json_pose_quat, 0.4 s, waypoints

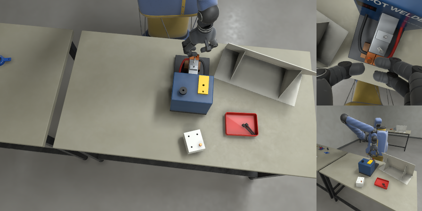R 517 92 166, 1 0 -100, 12 -99 0, 17, tips 0 -20 159, 15 19 160, -15 19 160. Base. Camera 1124 -106 1192, -32 0 -95, 3 100 -1
{"arm": {"position": [0.517, 0.092, 0.166], "rotation": [0.000, -0.998, -0.059, -0.005], "gripper": 0.017, "thumb": [0.000, -0.020, 0.159], "index": [0.015, 0.019, 0.160], "middle": [-0.015, 0.019, 0.160]}, "base": [0.000, 0.000, 0.000]}

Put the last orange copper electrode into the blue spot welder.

{"arm": {"position": [0.598, 0.088, 0.230], "rotation": [-0.002, -0.994, -0.107, -0.002], "middle": [-0.015, 0.018, 0.160]}}
